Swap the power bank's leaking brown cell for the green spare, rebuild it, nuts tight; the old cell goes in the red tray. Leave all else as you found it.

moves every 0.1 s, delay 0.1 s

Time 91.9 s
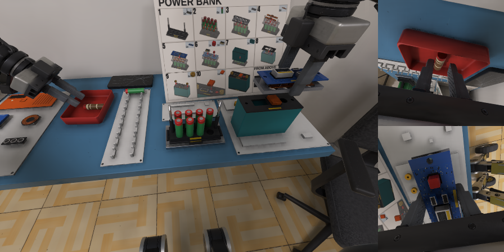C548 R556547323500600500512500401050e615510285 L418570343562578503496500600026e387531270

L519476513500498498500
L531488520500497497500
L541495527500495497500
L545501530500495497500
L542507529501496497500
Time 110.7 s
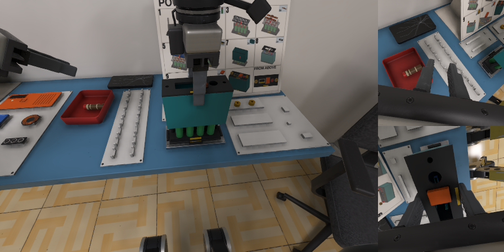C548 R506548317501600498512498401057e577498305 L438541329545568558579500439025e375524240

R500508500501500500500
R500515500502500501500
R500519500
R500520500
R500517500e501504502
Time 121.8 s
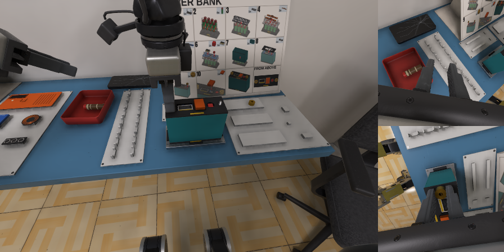C548 R492555315500600500489500599019e552471286 L438541329545568558579500439025e375524240

R500501500500474500514
R500501500500450500509
R500501500500440500500
R500500500500439500500
R500500500500440500500e509514515
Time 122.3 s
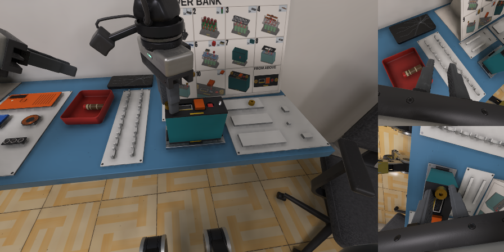C548 R492555315500600500428500569028e557478293 L438541329545568558579500439025e375524240

R500500500500440500500
R500500500500440500500
R500500500500440500500
R499500500500440500500
R499500500500440500500
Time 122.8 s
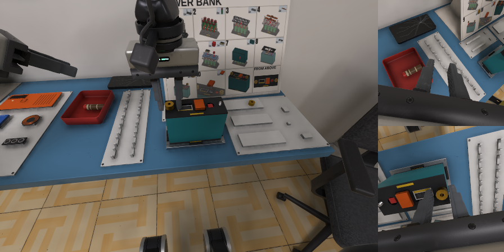C548 R492555315500600500406500466028e562487301 L438541329545568558579500439025e375524240

R500500500500440500500e504514509
R500500500500440500500
R500500499500440500500
R500500500500440500500
R500500500500440500500
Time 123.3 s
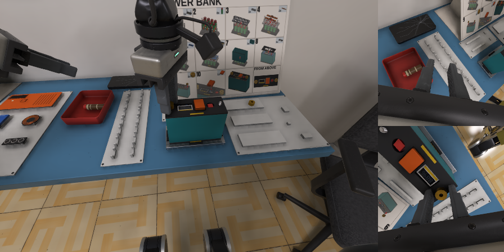C548 R492555315500600500489500401028e564495306 L438541329545568558579500439025e375524240

R500500500500440500500e500512506
R500500500500440500500
R500500500500440499500
R499500500500440499500
R499500500500440500500e499511504
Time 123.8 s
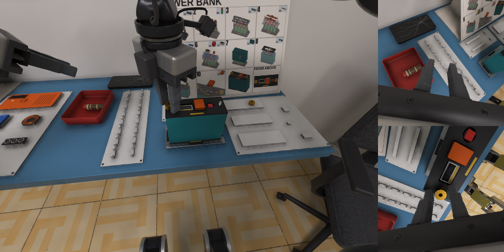C548 R492555315500600500584500446028e564502309 L438541329545568558579500439025e375524240

R500500500500440500500
R500500500500440500500
R500500500500439500500
R500500500500439499500e499508503
R500500500500440499500
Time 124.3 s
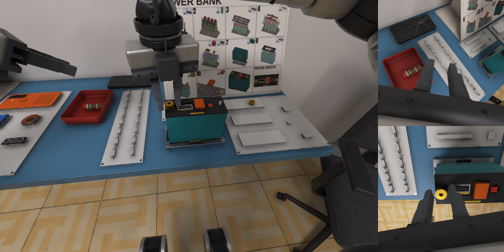C548 R492555315500600500585500552028e564508311 L438541329545568558579500439025e375524240

R499500500500444500500
R499500500500465500500
R500500500500487500500
hold
hold
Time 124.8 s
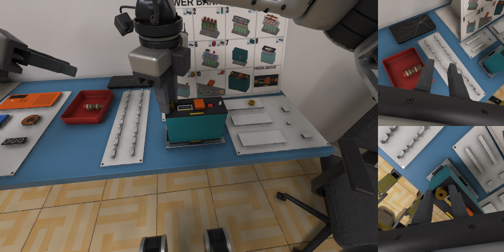C548 R492555315500600500536500593028e563511312 L438541329545568558579500439025e375524240

R500500500500525500488
R500500500500550500500
R500500500500560500500e501487496
R500500500500560500500
R500500500500560500500
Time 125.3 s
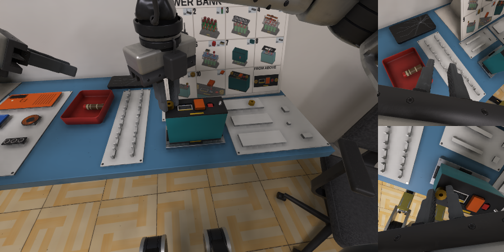C548 R492555315500600500587500549019e564506311 L438541329545568558579500439025e375524240

R500500500500560500500
R500500500500560500500e500487495
R500500500500560500500
R500500500500560500500
R500500500500560500500
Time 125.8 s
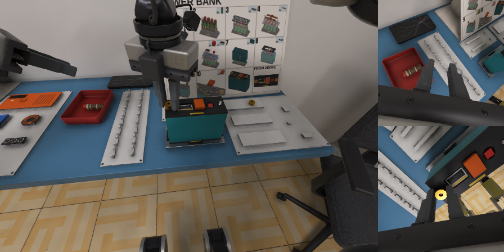C548 R492555315500600500583500444019e564500308 L438541329545568558579500439025e375524240

R500500500500561500500e499485493
R500500500501561500500
R500500500501560500500
R499500500500560500500
R499500500500560500500e497484491
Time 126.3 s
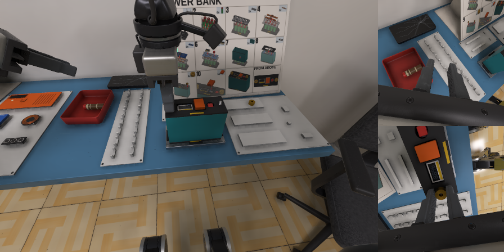C548 R492555315500600500486500401019e563493305 L438541329545568558579500439025e375524240

R500500500501560500500
R500500500501560500500
R500500500501560500500
R500500500501560500500e493482488
R500500501500560500500
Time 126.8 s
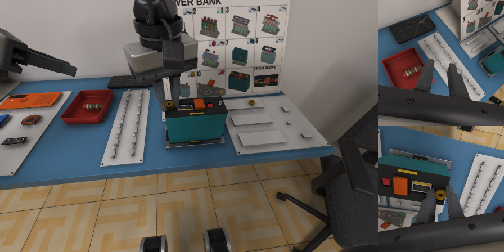C548 R492555315500600500405500469019e561484299 L438541329545568558579500439025e375524240

R500500501500560500500
R500500500500560500500
R500500500500560500500e488482482
R500500500500560500500
R500500500500560499500
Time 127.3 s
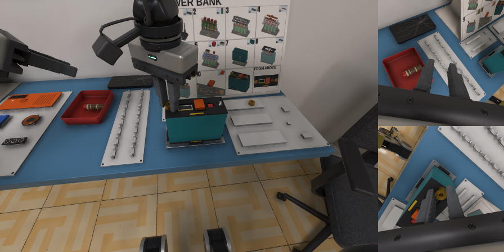C548 R492555315500600500430500571019e555476291 L438541329545568558579500439025e375524240

R501500500500556499500
R501500500501536500500
hold
R501500500500502500500
hold
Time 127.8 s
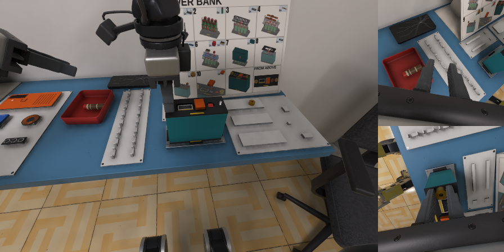C548 R492555315500600500488500599019e552472286 L438541329545568558579500439025e375524240

R500500500500496499515
R500500499500475499509
R500500499500453500500
R500500500499442500500
R500500501500440500500
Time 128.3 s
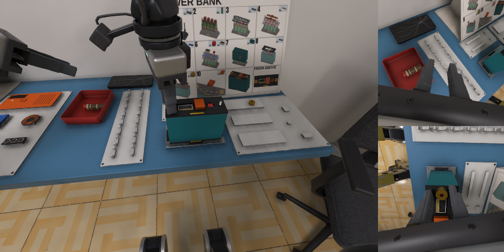C548 R492555315500600500445500584028e556476292 L438541329545568558579500439025e375524240

R500500501500440500500
R500500500500440500500
R500500500500440500500e507515513
R500500500500440500500
R500500500500440500500
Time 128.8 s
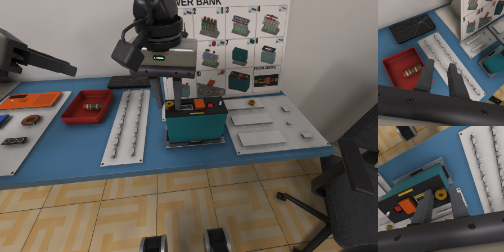C548 R492555315500600500401500488028e561485299 L438541329545568558579500439025e375524240

R500501500500440500500
R500500500500440500500
R500500500500440499500e502514508
R500500500500440499500
R499500499500440500500
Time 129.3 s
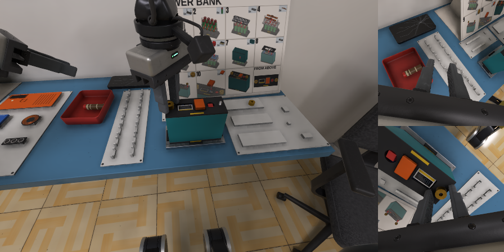C548 R492555315500600500467500406028e563493305 L438541329545568558579500439025e375524240

R500500500499440500500
R500500500499440500500e501512506
R500500500500440500500
R500500500500440500500
R500501500500439500500
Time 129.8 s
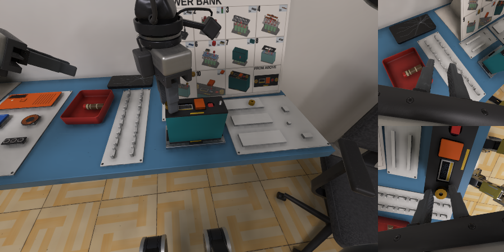C548 R492555315500600500570500429028e564501309 L438541329545568558579500439025e375524240

R500500500500439500500e499511505
R500500500500440500500
R500500500500440500500
R500501500500440499500
R500500500500440499500e497509503
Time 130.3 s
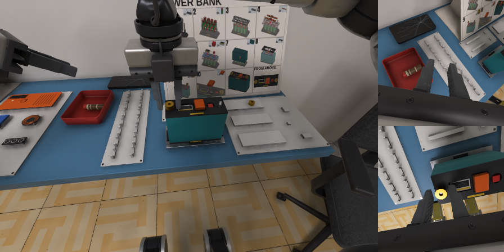C548 R492555315500600500595500532028e564508311 L438541329545568558579500439025e375524240

R499500500500440500500
R500500500500444500500
R500500500500464500500
hold
hold
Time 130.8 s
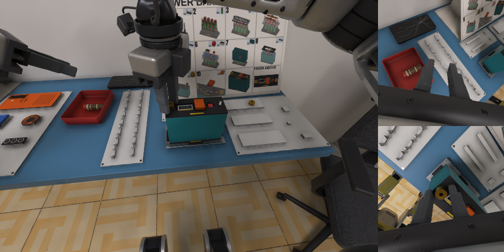C548 R492555315500600500537500593028e563512312 L438541329545568558579500439025e375524240

hold
R500500500500525500487e501493498
R500500500500549500500
R500500500500559500500
R500500500500560500500
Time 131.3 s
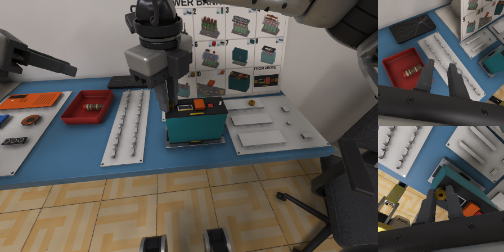C548 R492555315500600500574500567019e563508311 L438541329545568558579500439025e375524240

R500500499500561500500e501488496
R500500499500561500500
R500500499500560500500
R500500500500560500500e500487495
R500500500500560500500
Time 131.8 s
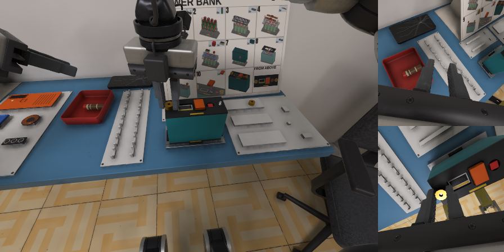C548 R492555315500600500593500463019e564502309 L438541329545568558579500439025e375524240

R500500500500560500500
R499500500501560500500
R499500500501560500500e499485493
R499500500501560501500
R499500500501560501500
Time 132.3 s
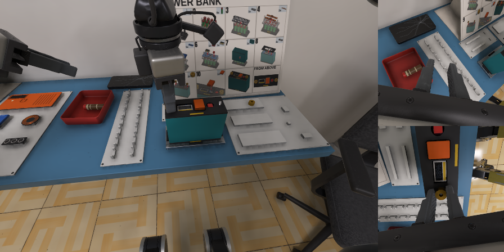C548 R492555315501600500508500400019e563495306 L438541329545568558579500439025e375524240

R499500500500561500500e497484491
R499500500500561500500
R499500501501560500500
R499500501501560500500
R500500501501560500500e494482487
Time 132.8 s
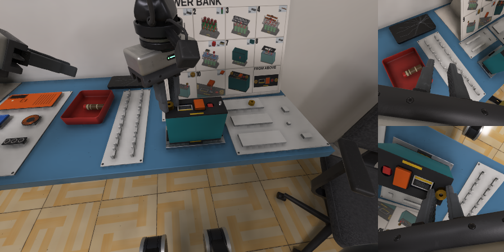C548 R492555315500600500420500440019e562489302 L438541329545568558579500439025e375524240

R500500501501560500500
R500500501501560500500
R500500500500560500500
R500500500500560500500
R500500500500560500500e488482482
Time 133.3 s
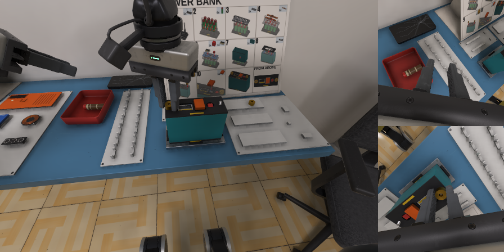C548 R492555315500600500416500554019e557478294 L438541329545568558579500439025e375524240

R501500500500560500500
R501500500500556500500
R501500500500536499500
hold
hold
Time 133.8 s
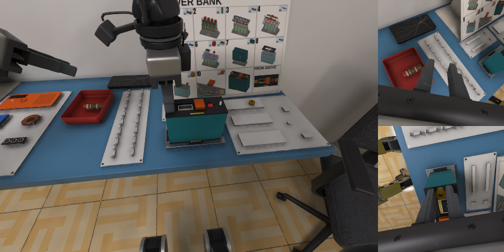C548 R492555315500600500488500599019e552472287 L438541329545568558579500439025e375524240

R501500500500500500500
R501500500500496500514
R501500500500475500509
R500500500500453500500
R499500500500442500500
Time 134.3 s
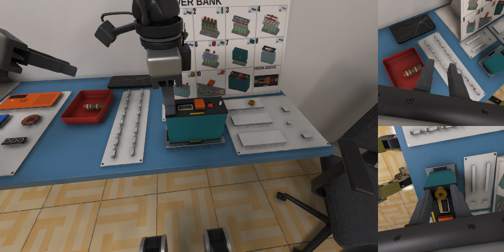C548 R492555315500600500464500593028e555475290 L438541329545568558579500439025e375524240

R499500500500440500500
R500500500500440500500
R500500500500440500500
R500500500500440500500e507515512
R500500500500440500500
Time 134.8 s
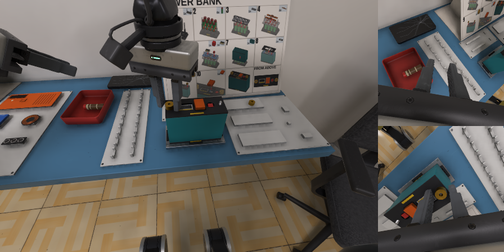C548 R492555315500600500400500510028e560484299 L438541329545568558579500439025e375524240

R500500500500440500500
R500501500500440500500
R500500500500440500500
R500500500500440500500e503513508
R500500500500440500500
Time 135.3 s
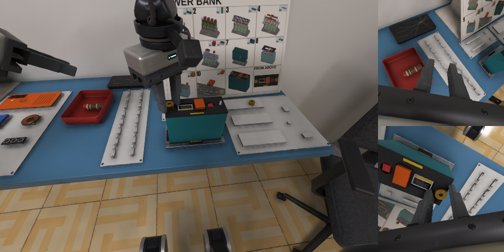C548 R492555315500600500447500415028e563493304 L438541329545568558579500439025e375524240

R500500500500440500500
R500500500500440499500
R500500500500440499500e500512506
R500500500500440500500
R500500500500440500500
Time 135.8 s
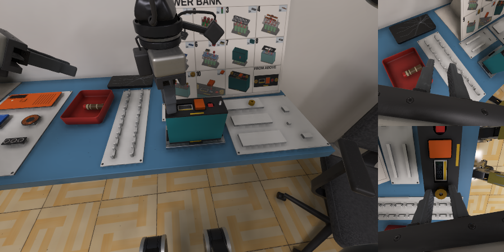C548 R492555315500600500553500415028e564500308 L438541329545568558579500439025e375524240

R500501500500440500500
R500501500500439499500e499510504
R500500500500439499500
R499500500499440500500
R500500500499440500500
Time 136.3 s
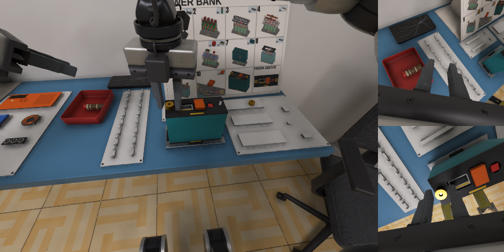C548 R492555315500600500599500510028e564507311 L438541329545568558579500439025e375524240

R500500500500440500500
R500500500500440500500e499507502
R500501500500444500500
R500500500500465499500
R500500500500487499500
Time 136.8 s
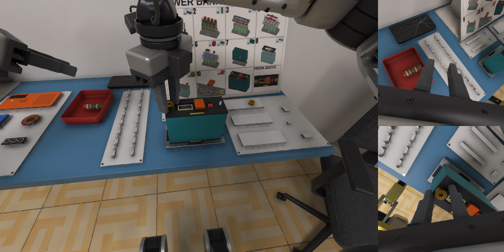C548 R492555315500600500541500591028e563511312 L438541329545568558579500439025e375524240

hold
R500500500
R500500500500504501488
R500500500501525501500
R500500500500547500500
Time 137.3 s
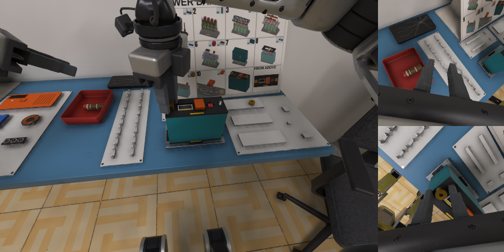C548 R492555315500600500542500591018e563511312 L438541329545568558579500439025e375524240

R500500500500558500500
R500500500500560500500e501487496
R500500500500560500500
R500500500500560500500
R500500500500560500500
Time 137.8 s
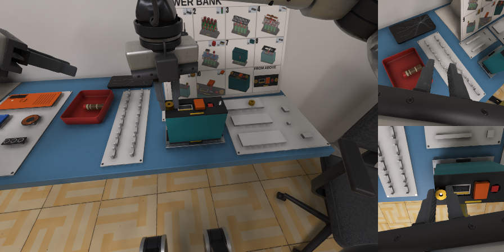C548 R492555315500600500600500507018e564505310 L438541329545568558579500439025e375524240

R500500500500560500500e500487495
R500500500500561500500
R500500500501561500500
R500500500501560500500
R499500500500560500500e499485493
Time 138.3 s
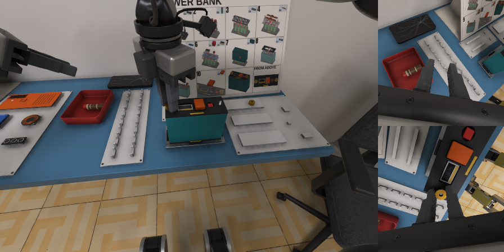C548 R492555315500600500550500413018e564499308 L438541329545568558579500439025e375524240

R499500500500560500500
R499500500501560500500
R500500500501560500500
R500500500500560501500
R500500500500560500500e496483490
